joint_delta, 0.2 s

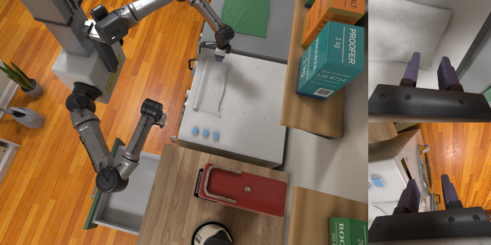R joints 90 52 -75 132 100 -101 -10, 376 -203 972, 0 0 -100, -100 0 0, 40. L joints 111 40 -119 85 107 -77 38, 597 279 922, 0 0 -100, 2 100 0, 34. Torso joints 369. Base. Camera 598 -535 2036, -8 32 -94, 97 24 0

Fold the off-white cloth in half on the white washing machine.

R500499500499501499500500 L494502499503495505500500 B500500500
